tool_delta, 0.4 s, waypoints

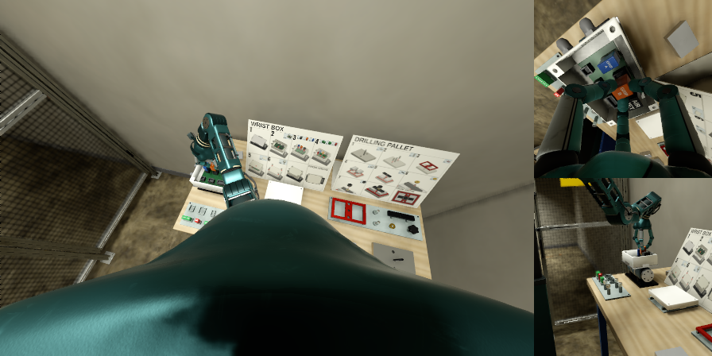R -244 687 418, 0 100 1, 96 -1 28, 21, tips 0 -19 152, 16 9 151, -17 10 152. Base. Camera 853, 0 89 45, 100 0 0

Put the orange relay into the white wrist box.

R500500509500500500484t500525485i470483478m531481476
